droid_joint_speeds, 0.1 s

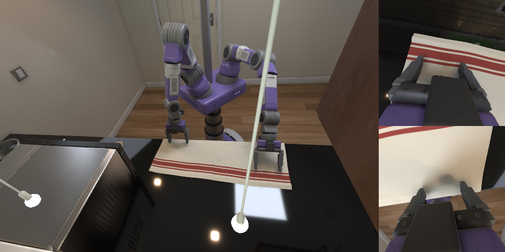R joints 2 21 -58 137 50 10 -58, 221 -436 22, 10 -10 -99, -71 -71 0, 88. L joints -23 79 5 60 -14 8 -17, 635 -222 20, 49 -53 -69, -73 -68 0, 90. Torso joints 287. Camera 865 -707 754, -64 35 -68, 58 81 -13

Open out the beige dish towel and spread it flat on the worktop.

[0.26, 0.04, 0.34, -0.40, 0.12, -0.12, 0.05, 0.06, -0.03, 0.06, -0.01, -0.10, 0.01, 0.05, 0.01, 0.04, 0.000]
